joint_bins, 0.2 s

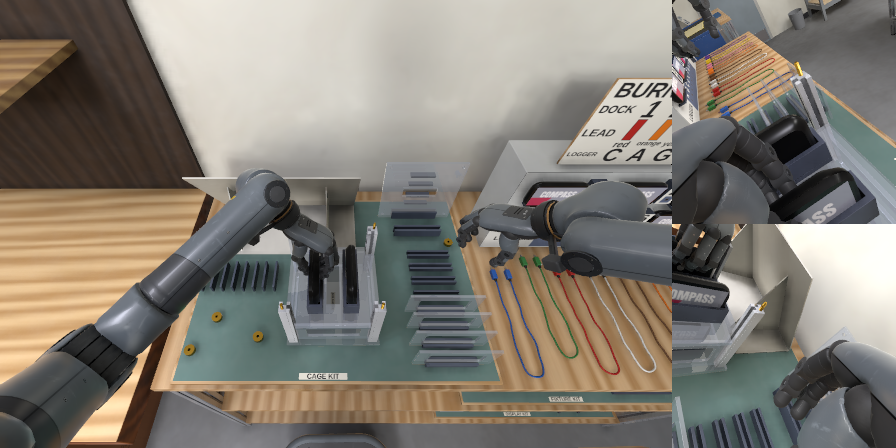R joints 69 104 -101 132 71 -18 11, 465 -292 261, 1 0 -100, 77 64 1, 50, tips 17 14 124, 27 80 124, 6 81 125, -16 80 121. L joints 27 26 -33 99 72 -88 -44, 465 40 185, -20 4 -98, 9 100 2, 15, tips 17 -29 124, 25 -62 124, 6 -61 124, -14 -60 120. Torso joints 887. Base. Head -1 52. Camera 126 -1 775, 62 -1 -78, -1 -100 0

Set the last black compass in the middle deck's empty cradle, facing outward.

128 128 128 128 129 128 128 132 128 128 128 128 128 128 128 128 128 128 128 128 128 128 128 127 128 128 128 2 128 128 128 128 128 128 128 128 128 128 128 128 128 128 128 128 128 128
